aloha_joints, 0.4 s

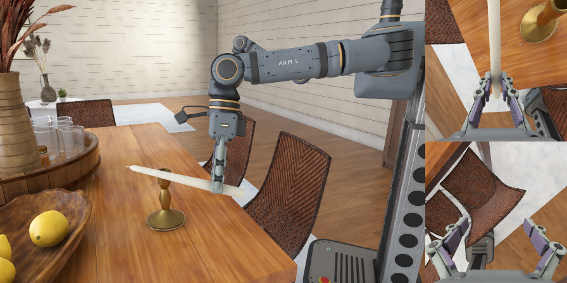R joints 63 0 57 0 -107 0, 697 -216 217, 23 0 -97, 0 -100 0, 106. L joints -7 89 71 77 -78 9, 392 711 144, -1 27 -96, 44 -87 -24, 18. Torso joints 659. Camera 179 1232 409, 38 -88 -30, -92 -39 0
[-0.128, 1.562, 1.234, 1.344, -1.366, 0.154, 0.17, 1.101, 0.001, 1.001, 0.000, -1.870, 0.000, 1.00, 0.659]

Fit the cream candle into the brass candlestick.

[-0.344, 1.833, 1.394, 1.359, -1.172, 0.681, 0.10, 1.105, 0.002, 1.000, 0.001, -1.873, 0.000, 1.00, 0.658]
